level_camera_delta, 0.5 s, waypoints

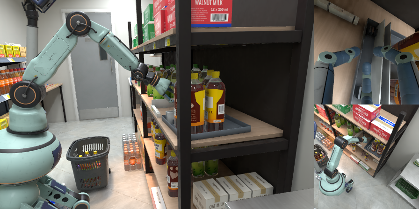R 117 221 1064, 82 56 9, 11 0 -99, 28, tips 0 -22 147, 19 11 147, -19 11 147. Base. Camera 1204, -1 24 97, 100 4 0

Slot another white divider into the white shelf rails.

R529507440499500502499t500500500i500500500m501500500 B500500500
